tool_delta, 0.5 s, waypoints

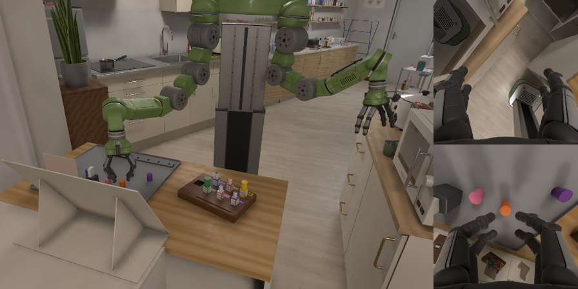R -339 608 954, 4 98 -17, 96 0 28, 34, tips 18 -25 146, 18 24 146, -18 25 147, -18 -25 147. L 637 419 1071, 14 98 -15, -91 6 -41, 126, tips 18 74 147, 18 -74 147, -18 -74 147, -18 74 147. Base. Camera 672, 2 43 90, 100 -4 0

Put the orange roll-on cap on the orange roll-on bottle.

R502500526498500499501t500500500i500500500m500500500r500500500 L500500500 B500500500
